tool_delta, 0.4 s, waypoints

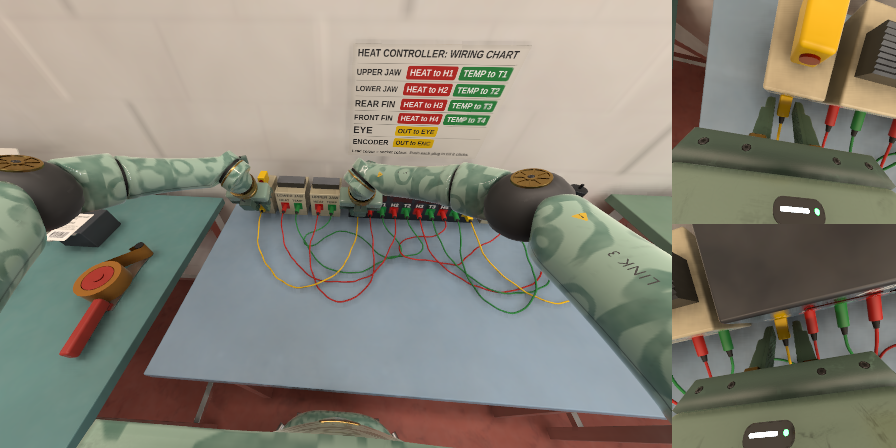R 69 486 503, 3 91 42, 100 0 -8, 25. L -235 487 526, 4 91 41, 100 -2 -7, 25. Base. Camera 536, 0 73 68, 100 0 0

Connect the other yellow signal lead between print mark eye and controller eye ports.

R507504459 L508500463500500500500 B500500500
